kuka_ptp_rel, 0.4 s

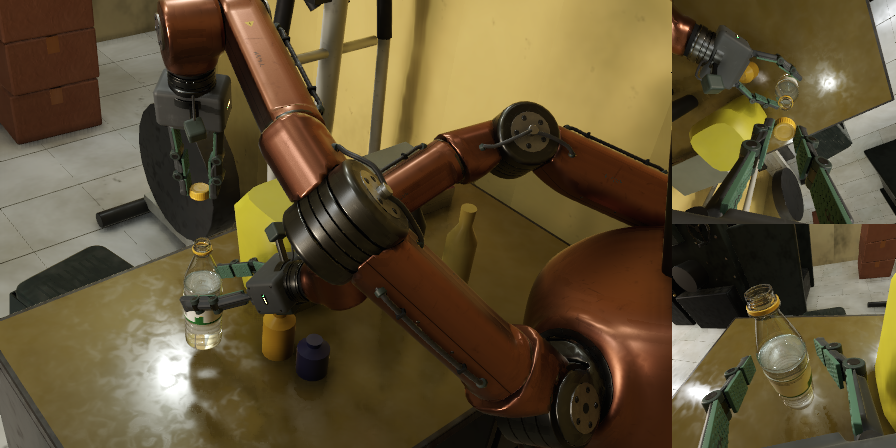R joints 139 -4 -100 63 -120 56 -84, 666 394 124, 81 35 -47, 39 -92 0, 86. L joints -19 143 49 72 137 -92 154, 671 404 332, 13 -13 -98, 71 71 0, 30. Torso joints 149. Camera -193 928 989, 59 -56 -58, -64 -77 9

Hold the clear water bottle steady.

R: PTP_REL {A1 -0.34, A2 -0.21, A3 -0.03, A4 -0.80, A5 0.03, A6 -0.33, A7 -0.53}
R: GRIP(83.2)
L: GRIP(24.8)
